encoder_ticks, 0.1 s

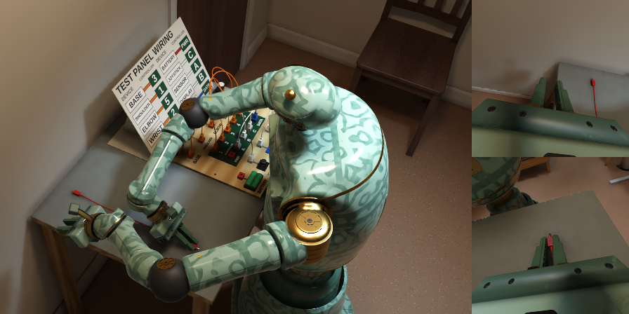R joints 77 7 -97 69 150 -93 104, 359 59 15, -72 32 -61, 41 91 0, 11. L joints 99 26 -115 85 32 -38 -86, 704 83 103, 76 -32 -57, -40 -92 -2, 19. Torso joints 227. Base. Camera 337 930 1433, -5 -65 -76, -100 -2 9
2922,2122,941,2833,3753,994,3237,11,3175,2346,744,3012,2410,1619,1067,19,227,0,0,2048

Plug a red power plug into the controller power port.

2954,2135,924,2914,3679,1053,3284,0,3174,2341,746,3017,2413,1606,1073,19,227,0,0,2048
